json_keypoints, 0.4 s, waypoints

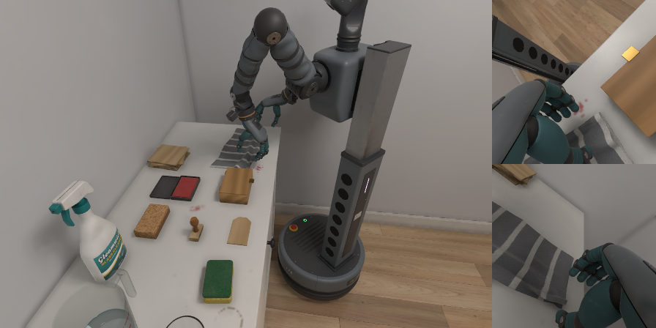R 270 169 886, 16 12 -98, 79 58 20, 50, tips 15 14 124, 21 79 125, 4 79 125, -12 80 122, -28 82 109. L 124 368 886, 28 21 -94, 75 55 35, 50, tips 15 -14 125, 21 -80 125, 4 -79 125, -12 -80 122, -28 -82 109. Camera -558 851 1461, 66 -46 -60, -58 -81 -3
{"right": {"points": [250.3, 154.8, 1003.0, 242.2, 148.8, 878.4, 297.5, 189.4, 892.6], "thumb": [15.1, 14.0, 124.5], "index": [21.1, 79.0, 125.3], "middle": [3.8, 79.1, 125.4], "ring": [-12.3, 79.6, 121.7], "little": [-27.7, 81.5, 109.2]}, "left": {"points": [89.9, 342.5, 998.0, 150.4, 387.2, 898.1, 97.4, 348.4, 873.3], "thumb": [15.1, -14.3, 124.7], "index": [21.4, -79.6, 125.0], "middle": [4.1, -79.4, 125.1], "ring": [-12.5, -79.7, 121.5], "little": [-27.6, -81.7, 109.4]}}

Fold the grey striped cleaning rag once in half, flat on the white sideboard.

{"right": {"points": [277.6, 175.9, 1072.2, 278.3, 176.5, 947.1, 332.5, 216.4, 967.4], "thumb": [15.1, 14.2, 124.5], "index": [21.4, 79.9, 125.4], "middle": [3.9, 80.0, 125.7], "ring": [-12.3, 79.7, 121.7], "little": [-27.6, 81.6, 109.1]}, "left": {"points": [122.5, 366.7, 1068.2, 185.7, 413.0, 970.8, 133.6, 374.7, 943.9], "thumb": [15.2, -13.8, 124.9], "index": [20.9, -79.6, 124.7], "middle": [4.0, -79.9, 125.1], "ring": [-12.4, -79.5, 122.0], "little": [-27.9, -82.2, 109.6]}}
